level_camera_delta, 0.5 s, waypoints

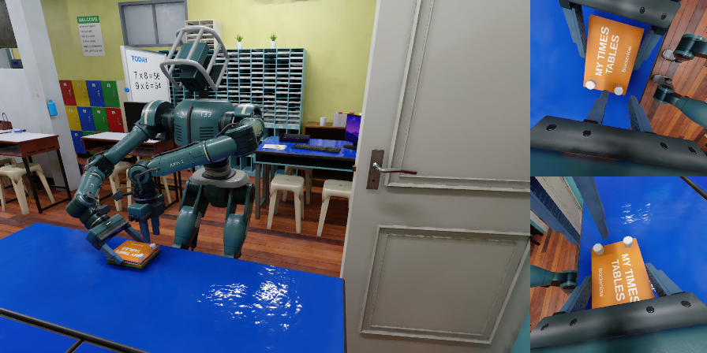R -418 505 708, 74 64 -19, -25 1 -97, 90. L -351 455 720, 0 100 0, 26 0 97, 36. Base. Camera 540, 0 33 94, 100 -1 0

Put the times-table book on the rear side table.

R500506499499501500490 L500500500500500500500
